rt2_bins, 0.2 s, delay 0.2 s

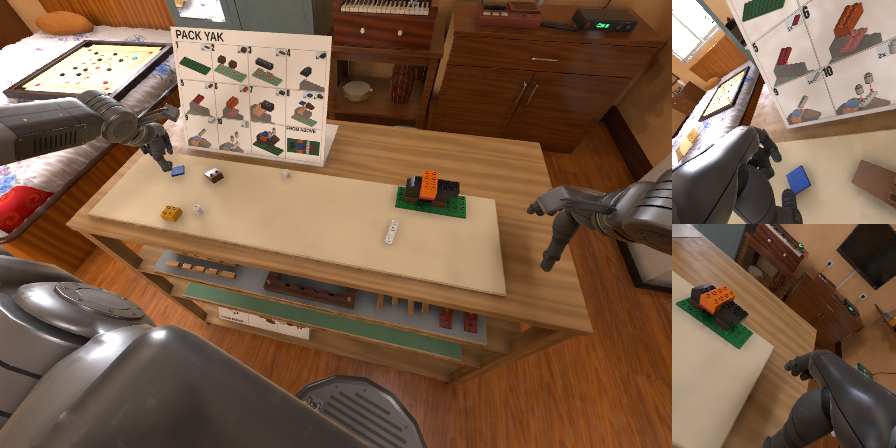R 500 -137 111, 0 0 -100, 97 24 0, 96, tips 15 -12 123, 21 106 124, 4 106 125, -13 107 122, -28 104 102. L 388 694 52, 0 -1 -100, -70 -71 1, 23, tips 17 -21 106, 17 -73 108, 6 -43 74, -10 -40 66, -21 -39 59. Base. Head 28 50. Camera 96 38 533, 51 30 -81, 47 -88 -3

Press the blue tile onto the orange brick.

0 128 128 128 128 128 128 0 128 128 128 128 128 128 128 128 128 128 128 128 128 128 128 128 128 128 128 128 128 195 128 128 128 128 128 128 128 128 128 128 128 128 128 128 128 128 128 128 128 128
